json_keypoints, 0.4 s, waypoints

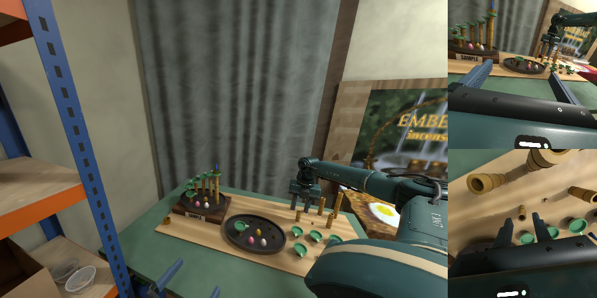R 325 -652 80, 1 0 -100, -89 -45 0, 38. L 344 -156 111, 33 -94 7, -94 -34 0, 110. Base. Head -38 18. Camera 103 -57 527, 75 -58 -31, -61 -79 0
{"right": {"points": [323.9, -652.4, 200.0, 350.6, -639.3, 80.2, 298.5, -665.4, 79.9]}, "left": {"points": [303.9, -43.7, 102.9, 282.8, -178.3, 111.5, 405.3, -134.7, 111.0]}, "base": [0.0, 0.0, 0.000], "head": [-0.662, 0.313]}

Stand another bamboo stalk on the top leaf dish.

{"right": {"points": [323.8, -652.4, 196.5, 347.8, -640.7, 76.6, 301.3, -664.1, 76.4]}}
